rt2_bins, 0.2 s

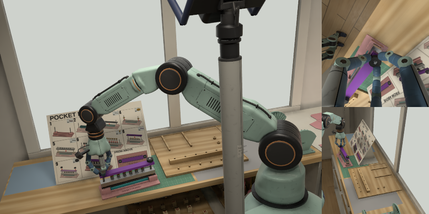R 452 444 106, 1 1 -100, 100 -6 1, 21, tips 0 -19 146, 18 4 146, -14 12 146. Base. Camera -601 646 787, 84 -38 -38, -44 -90 -7

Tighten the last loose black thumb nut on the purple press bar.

0 128 128 127 128 130 48 243 128 128 128 128 130 129 127 127 128 128 128 128
